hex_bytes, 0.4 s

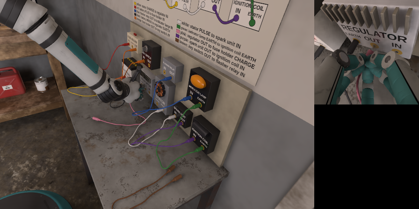R -62 488 769, 33 49 81, 9 84 -54, 7, tips 0 -11 146, 8 -3 144, 7 9 145, -5 10 145, -10 -4 145. Base. Camera 553, 3 59 80, 100 -5 0

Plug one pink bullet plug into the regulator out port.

8157F681E800800800FFF800800800800800800800800800800800800800800800800800800
